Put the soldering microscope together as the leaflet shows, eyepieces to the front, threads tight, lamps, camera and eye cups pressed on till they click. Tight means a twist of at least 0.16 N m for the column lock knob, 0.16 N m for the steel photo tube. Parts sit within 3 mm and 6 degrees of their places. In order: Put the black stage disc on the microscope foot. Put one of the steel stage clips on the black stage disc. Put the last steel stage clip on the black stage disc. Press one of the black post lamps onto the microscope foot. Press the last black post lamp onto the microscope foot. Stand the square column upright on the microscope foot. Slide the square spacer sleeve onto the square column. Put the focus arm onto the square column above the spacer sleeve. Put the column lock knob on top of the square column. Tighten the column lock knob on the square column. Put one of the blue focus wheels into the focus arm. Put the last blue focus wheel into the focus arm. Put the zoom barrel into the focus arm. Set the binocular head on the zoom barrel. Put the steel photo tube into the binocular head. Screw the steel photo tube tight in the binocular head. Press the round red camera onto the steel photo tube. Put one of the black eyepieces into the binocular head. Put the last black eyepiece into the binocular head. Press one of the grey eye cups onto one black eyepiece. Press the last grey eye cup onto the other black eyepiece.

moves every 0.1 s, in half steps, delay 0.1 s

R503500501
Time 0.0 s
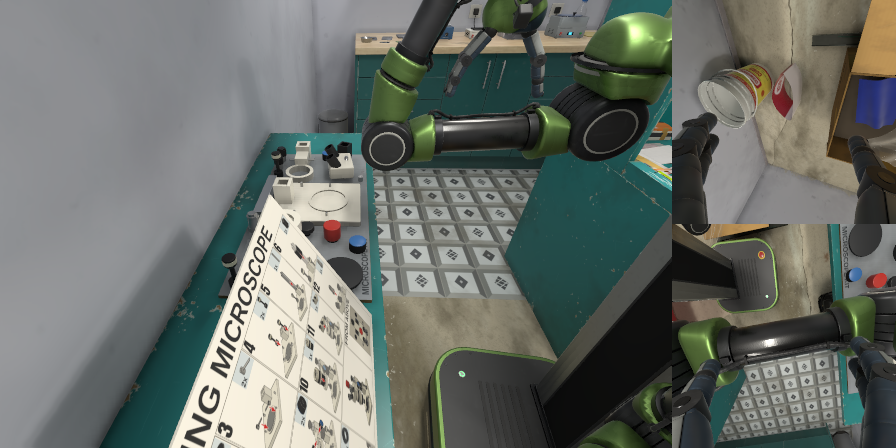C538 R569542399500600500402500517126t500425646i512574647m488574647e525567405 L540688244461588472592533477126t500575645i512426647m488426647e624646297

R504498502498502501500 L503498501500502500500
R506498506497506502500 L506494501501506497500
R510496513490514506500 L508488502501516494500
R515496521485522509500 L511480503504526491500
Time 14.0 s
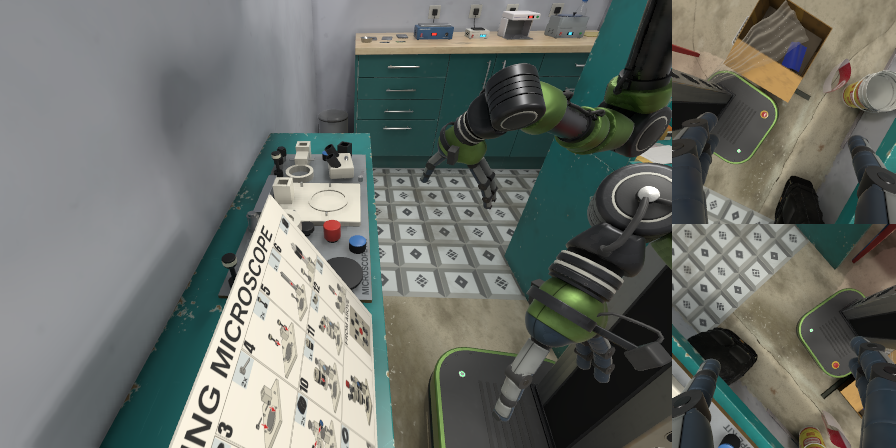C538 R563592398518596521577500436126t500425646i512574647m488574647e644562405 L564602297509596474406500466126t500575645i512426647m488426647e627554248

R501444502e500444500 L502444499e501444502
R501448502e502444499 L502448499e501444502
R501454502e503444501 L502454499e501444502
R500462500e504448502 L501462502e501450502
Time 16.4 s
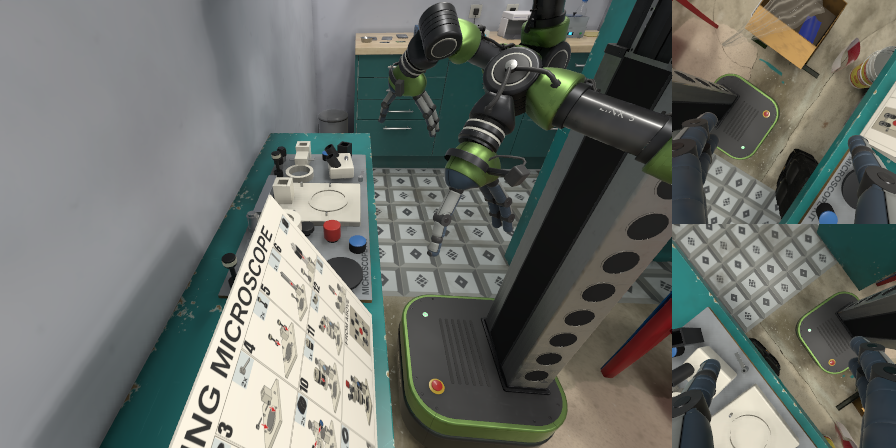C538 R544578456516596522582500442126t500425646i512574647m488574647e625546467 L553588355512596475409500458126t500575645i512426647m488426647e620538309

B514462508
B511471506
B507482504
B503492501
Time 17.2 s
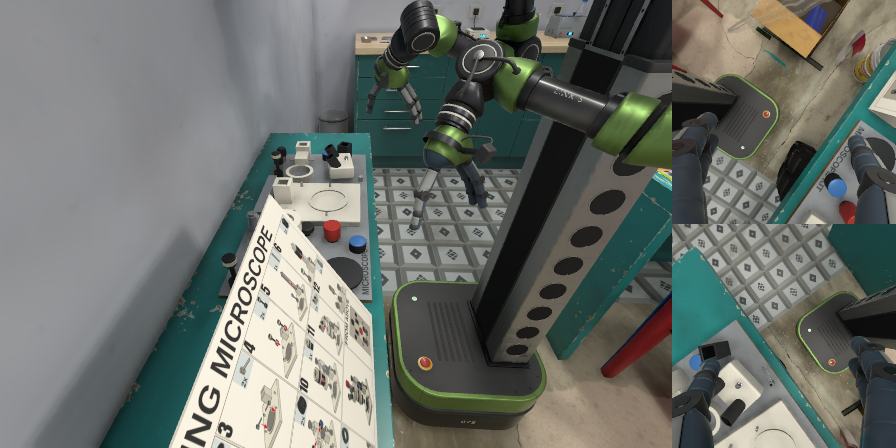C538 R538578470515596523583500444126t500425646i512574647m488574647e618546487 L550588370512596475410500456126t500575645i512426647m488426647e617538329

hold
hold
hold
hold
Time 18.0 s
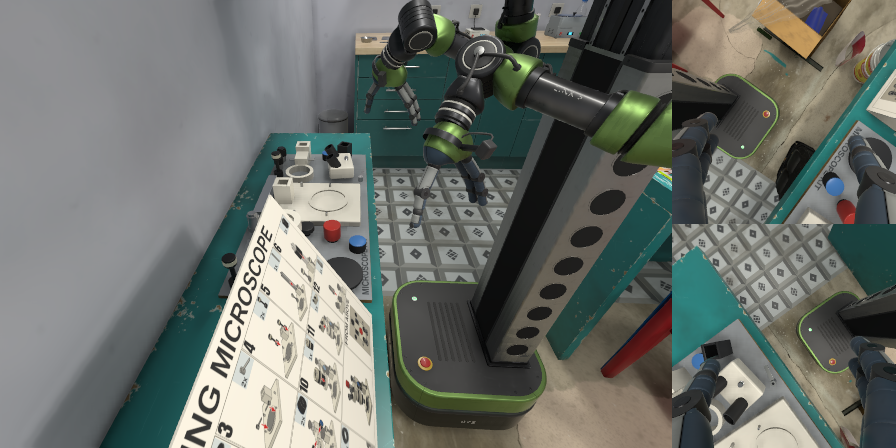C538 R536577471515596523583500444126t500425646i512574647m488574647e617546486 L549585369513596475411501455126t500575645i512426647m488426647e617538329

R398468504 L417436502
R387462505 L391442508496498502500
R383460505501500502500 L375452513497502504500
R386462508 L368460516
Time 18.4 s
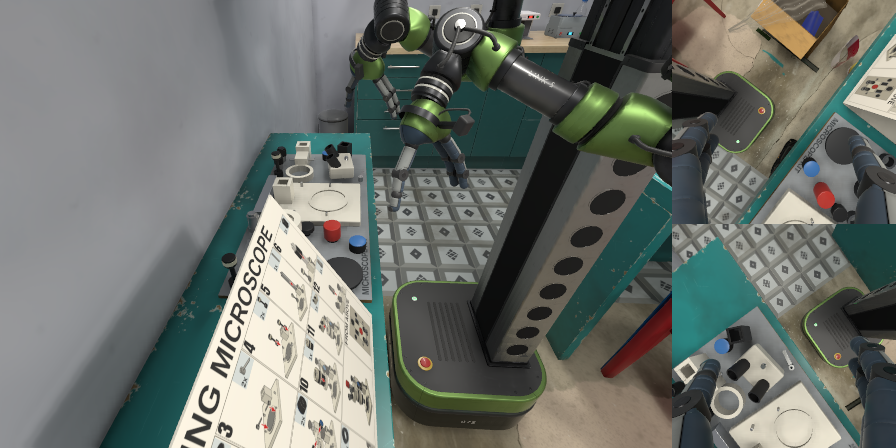C538 R520572471516596523583500444126t500425646i512574647m488574647e604550478 L536576370514596475412500452126t500575645i512426647m488426647e613543342

R399464506 L365464518500504504500
R412466506 L364466521
R429470505 L369468518501504502500
R444476504500500500500 L378470514
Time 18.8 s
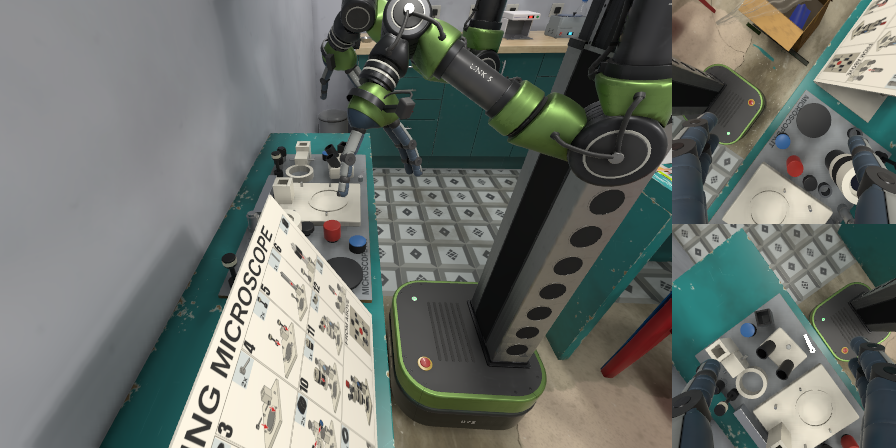C538 R504567472515596523583500444126t500425646i512574647m488574647e587550472 L515571373512596475411499454126t500575645i512426647m488426647e597550357

R460482504 L392472511500504500500
R472488502 L407474509
L424476508502504499500
L440478504
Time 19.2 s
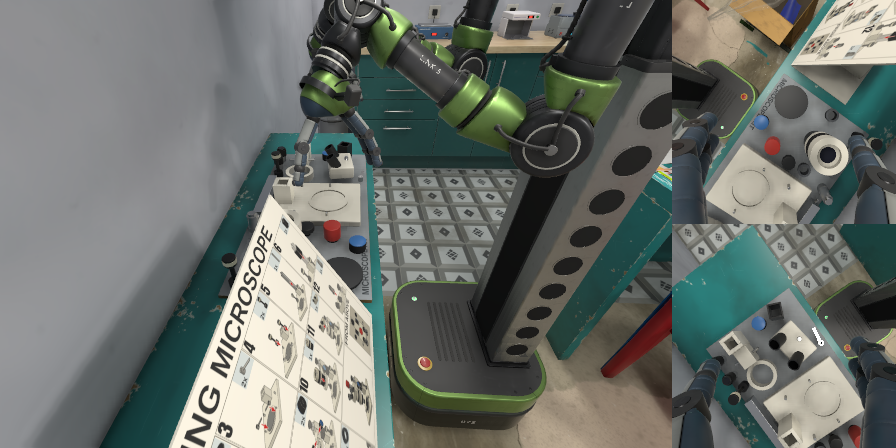C538 R497564473516596523583500444126t500425646i512574647m488574647e578549470 L497567375513596474410500456126t500575645i512426647m488426647e579550366

L458484505
L473490504501502502500
L486494502
hold
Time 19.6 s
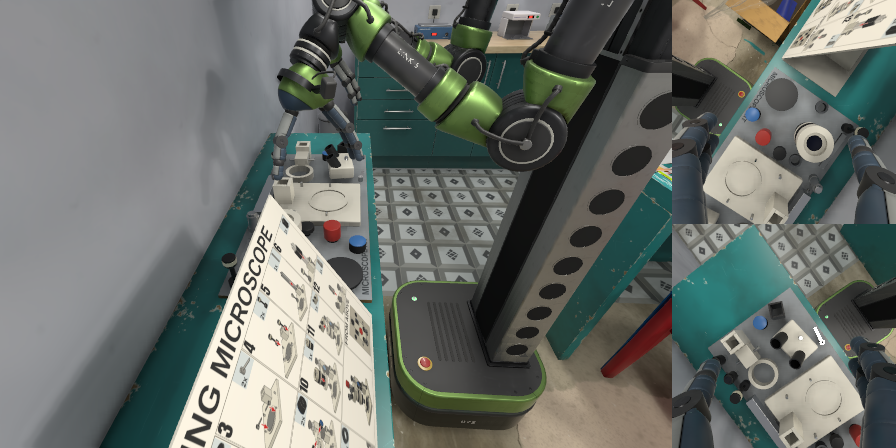C538 R497564473516596523583500444126t500425646i512574647m488574647e577549470 L490564376513596475410500457126t500575645i512426647m488426647e571549369

hold
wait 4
L504498500
hold
hold
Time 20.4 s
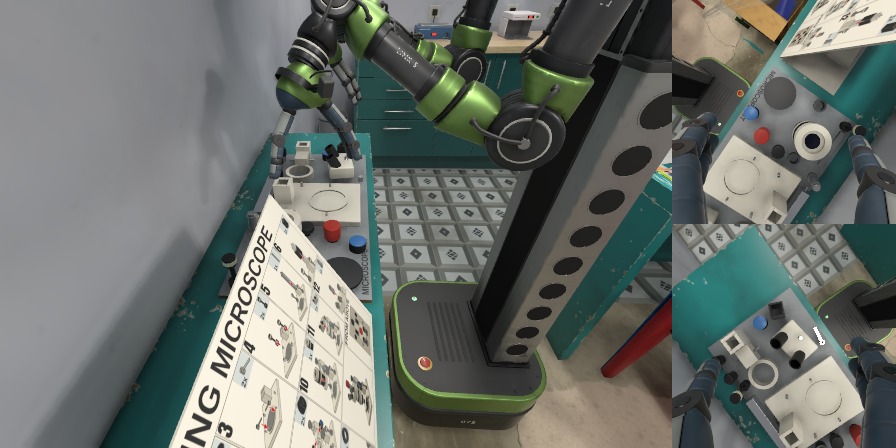C538 R497564473516596523583500444126t500425646i512574647m488574647e577549470 L490564376512596475410500457126t500575645i512426647m488426647e571549369

hold
R503498501
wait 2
R506498504496500502500t500508500i500492500m500492500 L505510496501498502500t500491500i500509500m500509500
R511498510494498505500t500507502i500497501m500497501 L508526489504494503500t500488500i500512500m500512500
R520500519485498510500t500516504i500488503m500488503 L515554480509490505500t500489500i500511500m500511500
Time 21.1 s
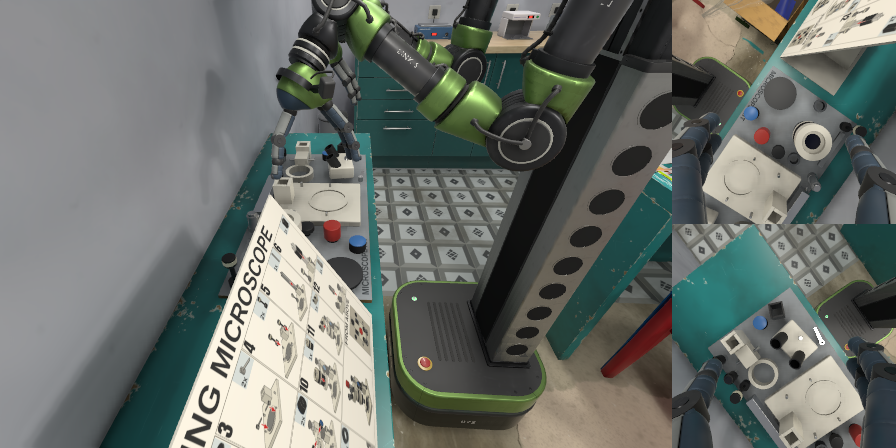C538 R497564473515596522583500444123t500429646i512569647m488569647e578549470 L490565376512596475410500456121t500570646i512431647m488431647e571549369

R530502530476498514500t500503499i500497499m500497499 L519580471512486507500t500497501i500502501m500502501
R536500538468498517500t500499498i500499499m500499499 L526606461516480510500t500484502i500512502m500512502
R543498544464498522500t500497497i500501498m500501498 L529620455518478514500t500497500i500502500m500502500
R547498547463498524500t500504501i500497501m500497501 L531624454518478514500t500484501i500513501m500513501
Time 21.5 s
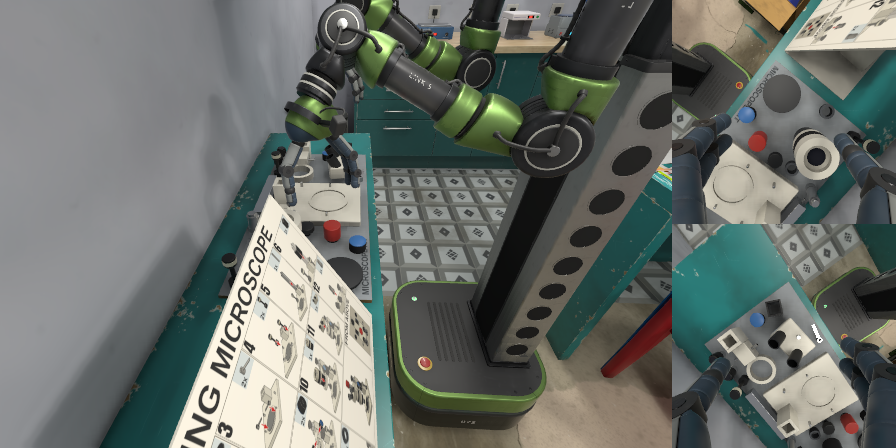C538 R501564478508599510584499445114t500435646i512565647m488565647e585550472 L492578371510598483414500449097t500557647i512442648m488442648e579550365

R550498545463498524500t500522503i500483503m500483503 L530622457518478514500t500506498i500497498m500497498
R551498542465498523500t500503500i500498500m500498500 L529612464517480512500
R549498537466500523500t500513501i500490501m500490501 L526598470517482512500
R546500531471502523500t500489497i500507497m500507497 L522582476514486511500
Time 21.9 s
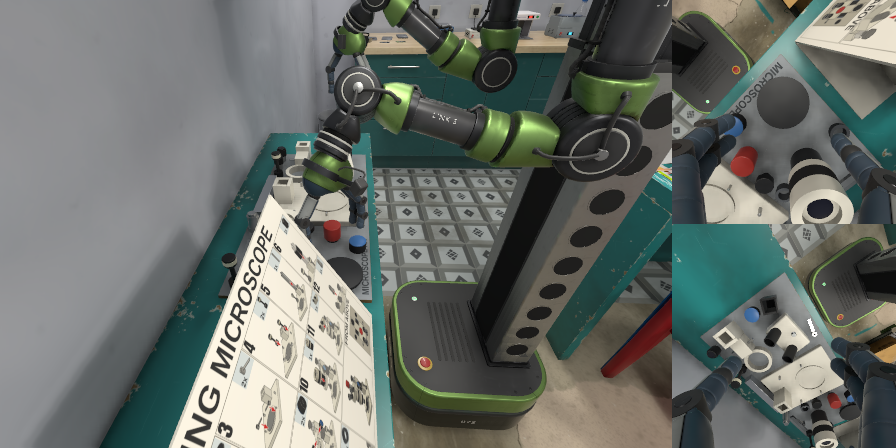C538 R508564485495599489584498446095t500445648i512557649m488557649e599550473 L497597365505600493421500439099t500559646i512442647m488442647e591550362

R541500525474502519500i500506498m500506498 L517566481511488508500
R534500521481502516500 L512548488507492506500
R527500516484502512500 L509532491504494505500
R520500510489502510500
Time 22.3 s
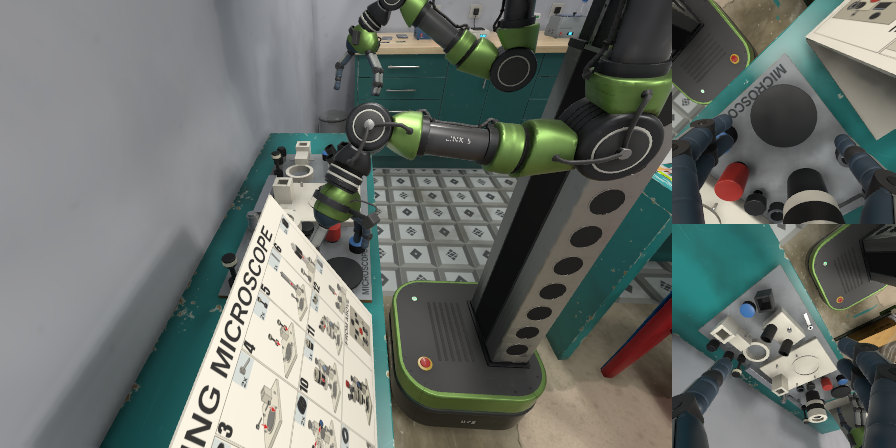C538 R514564488485596476584499446108t500437645i512562647m488562647e610549468 L499607362501600499424500434103t500561645i512441646m488441646e597550361

R514500507
R509498505495500504500 L502502499
R505498502
hold
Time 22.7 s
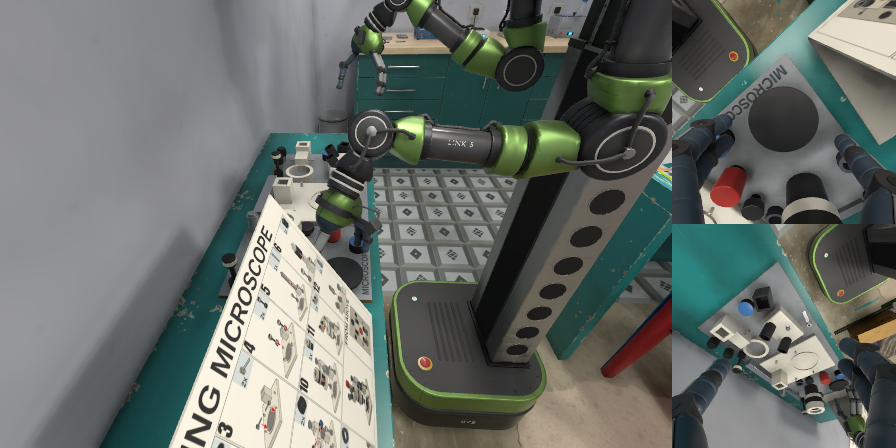C538 R516564489481594472584500445109t500436645i512563647m488563647e613548465 L499609362500600500425500434103t500561645i512441646m488441646e598550361

hold
hold
L502508499
L503518496
L501532497
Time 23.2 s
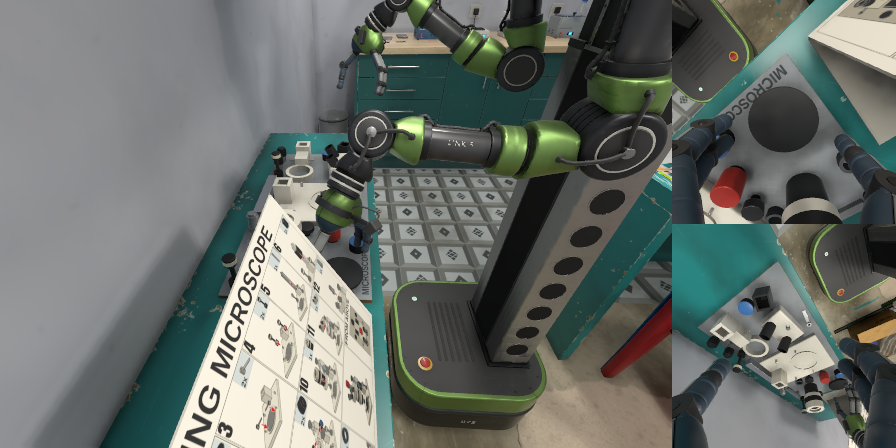C538 R516564489481594471584500445109t500436645i512563647m488563647e613548464 L499609362500600500425500434103t500561645i512441646m488441646e598550361

L500538496
L499536498
L502532499
L502522499
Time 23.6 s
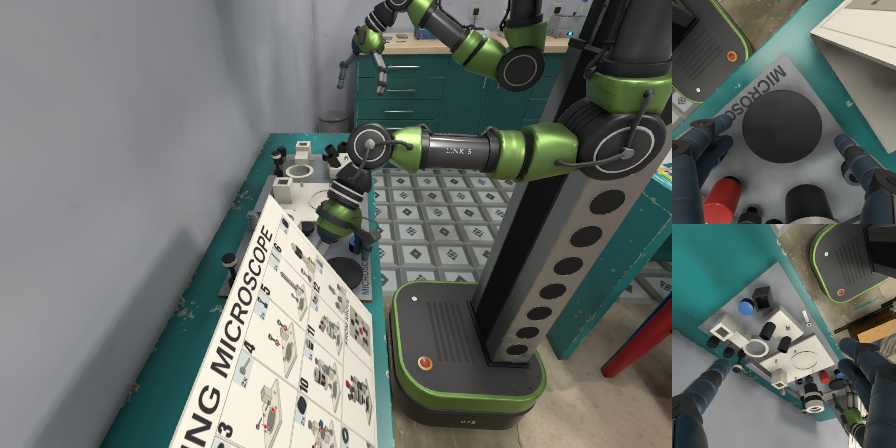C538 R516564489481594471584500445109t500436645i512563647m488563647e613548464 L499614361500600500425500434103t500561645i512441646m488441646e597550362

L502514499
L500508500
hold
hold
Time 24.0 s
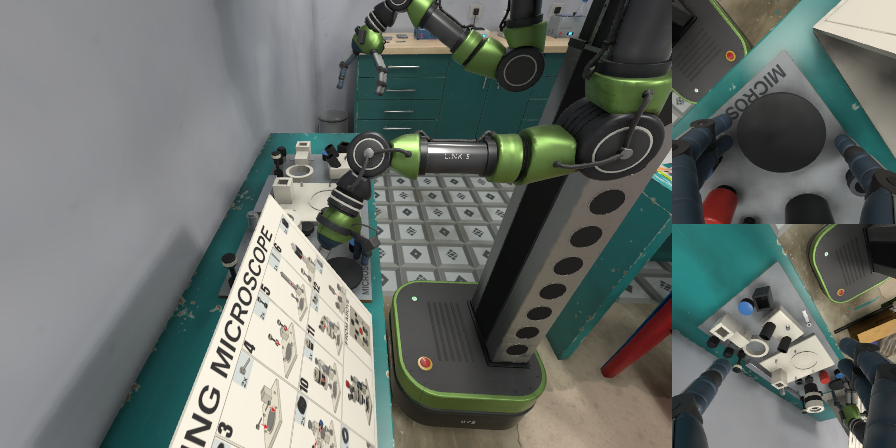C538 R516564489481594471584500445109t500436645i512563647m488563647e613548464 L499618361500600500425500434103t500561645i512441646m488441646e597550362

hold
Lt500496500i500505500m500505500
Lt500488500i500513500m500513500
Lt500488500i500513500m500513500
Lt500488500i500511500m500511500
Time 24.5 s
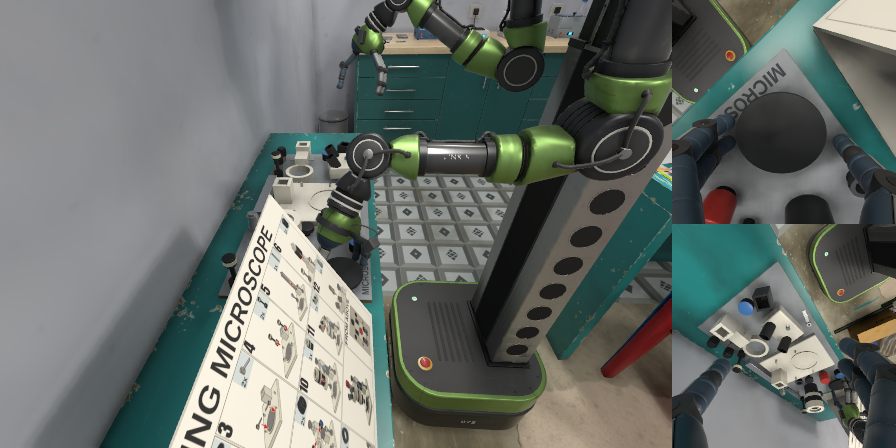C538 R516564489481594471584500445109t500436645i512563647m488563647e613548464 L499618361500600500425500434094t500557646i512446646m488446646e597550362

Lt500499500i500501500m500501500
Lt500493500i500505500m500505500
Lt500486500i500510500m500510500
Lt500481499i500514500m500514500
L502496499m500514500
L503488501t500482499i500516500m500516500
L504478503
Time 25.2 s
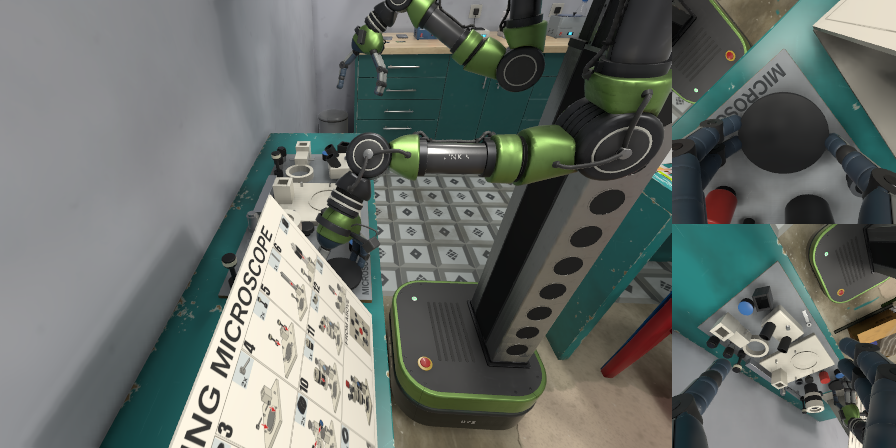C538 R516564489481594471584500445109t500436645i512563647m488563647e613548464 L499618361500600500425500434082t500550645i512451646m488451646e597550362

L503458512
L504442527498504501500
L503436563498508501500
L504444596498512501500
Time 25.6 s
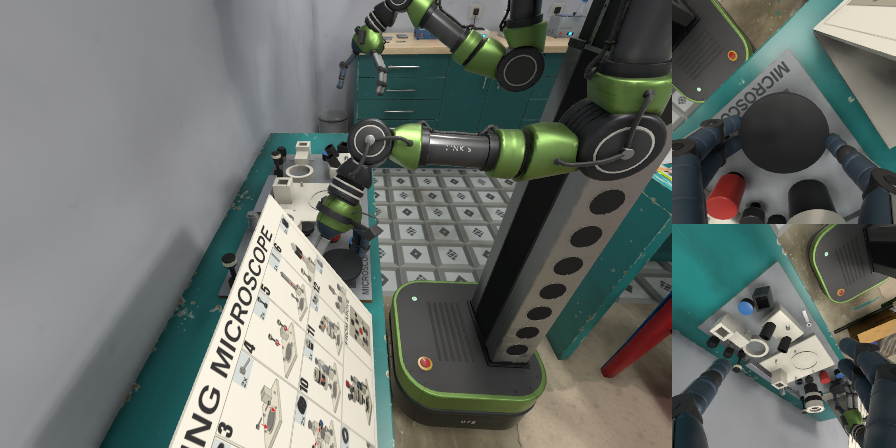C538 R516564489481594471584500445109t500436645i512563647m488563647e613548464 L499611364500600499425499434081t500550645i512451647m488451647e598550361

L502458616500514500500
L500472626503514501500
L496484631503514501500
L490492633502514499500
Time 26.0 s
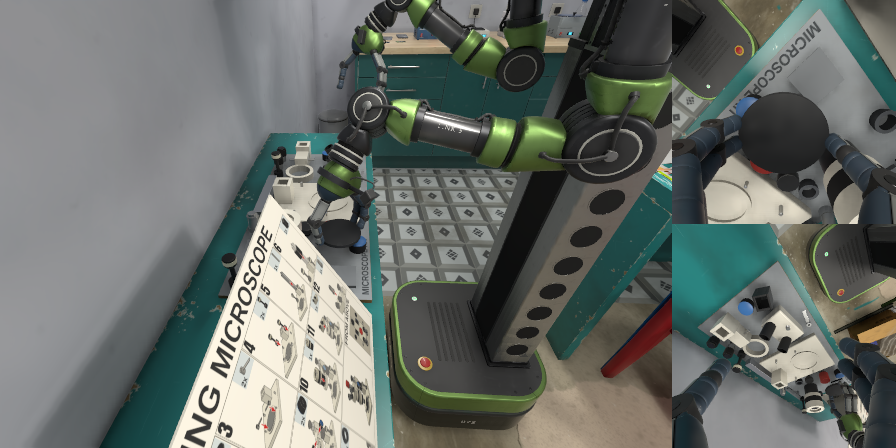C538 R516564489481594471584500445109t500436645i512563647m488563647e613548464 L499605381499600499420498440081t500550645i512451647m488451647e594550360

L483496637502516499500
L478500635502516499500
L478506626502516499500
L480510616502514499500
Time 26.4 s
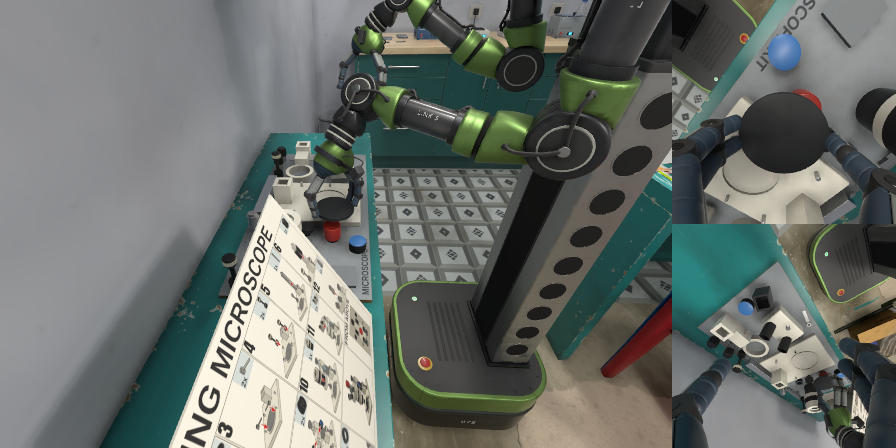C538 R516564489481594471584500445109t500436645i512563647m488563647e613548464 L496605402499600499415499447081t500550645i512451647m488451647e585550363

L482516602502512499500
L485520589502510499500
L488522572502508499500
L491520555502506499500
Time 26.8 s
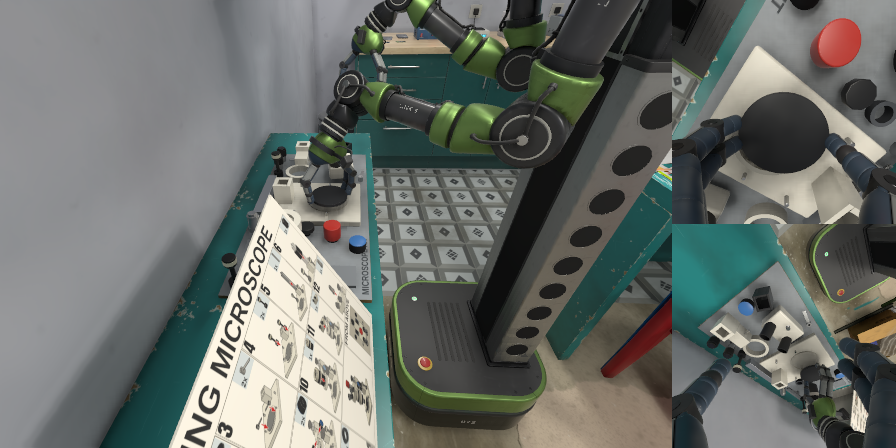C538 R516564490481594471584500445109t500436645i512563647m488563647e613548464 L493608419500600499412499452081t500550645i512451647m488451647e576550371

L494516538502506499500
L497512526
hold
hold
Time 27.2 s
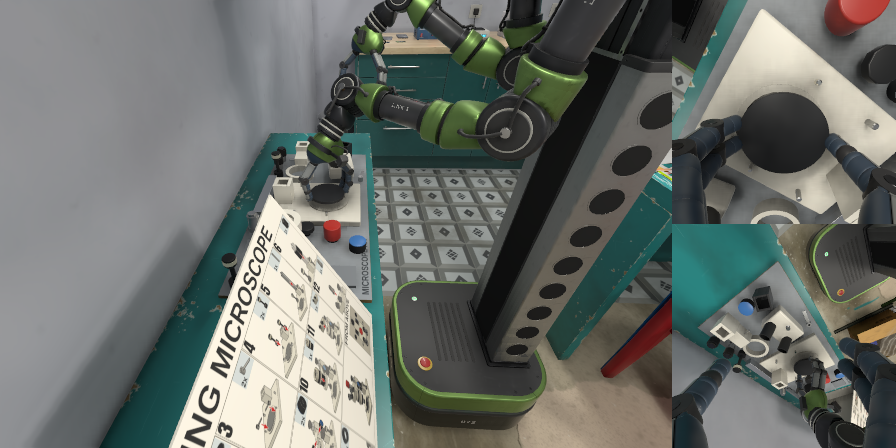C538 R516564490481594471584500445109t500436645i512563647m488563647e613548464 L492610425500600500411500455081t500550645i512451647m488451647e572549375

hold
hold
L502502499
L504508498
L504512498
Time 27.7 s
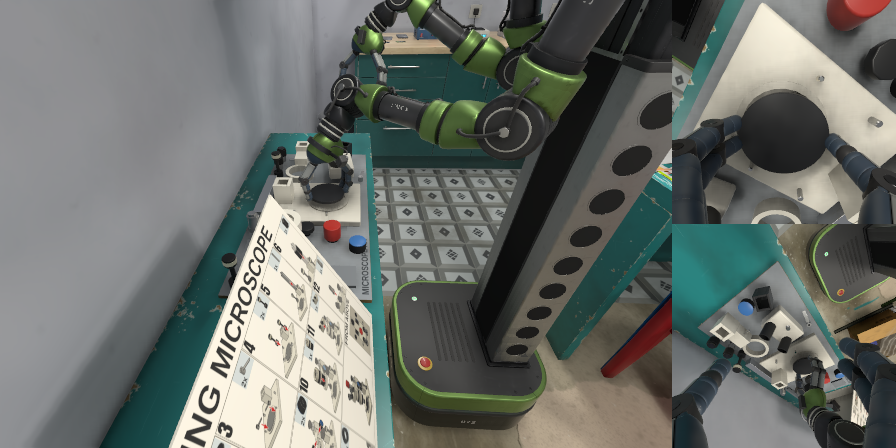C538 R516564490481594471584500445109t500436645i512563647m488563647e613548464 L492611426500600500411500455081t500550645i512451647m488451647e571549376

L506514499499500498500
L504514500
L504512500
L503508501
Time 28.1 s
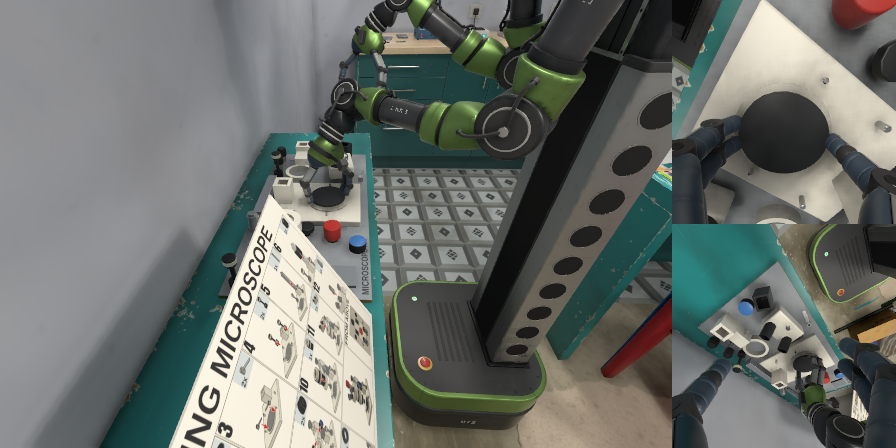C538 R516564490481594471584500445109t500436645i512563647m488563647e613548464 L492613426501600500411501455081t500550645i512451647m488451647e571549376

L502504499
L502504499
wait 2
L502502499t500491500i500508500m500508500
L502498499t500499500i500500501m500500501
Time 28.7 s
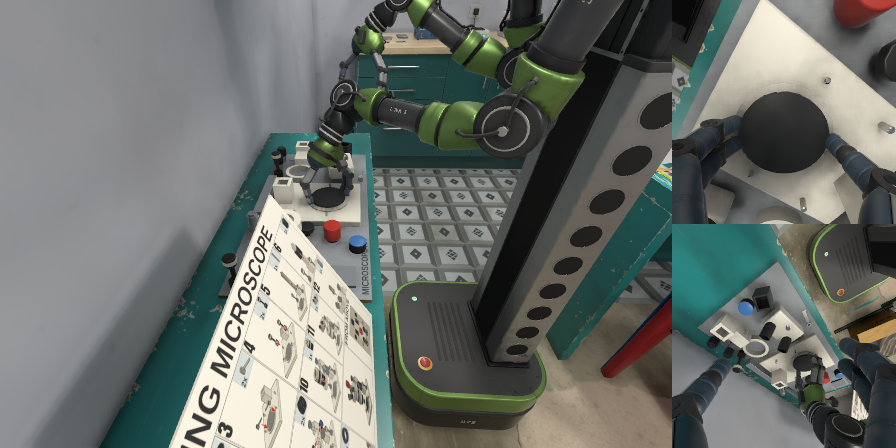C538 R516564490481594471584500445109t500436645i512563647m488563647e613548464 L493614426502600500410501455081t500550645i512451646m488451647e571549376

Lt500501500i500498500m500498500
L502496499t500502500i500497500m500497500
L502490499t500504500i500497500m500497500
L502480499t500508500i500493500m500493500
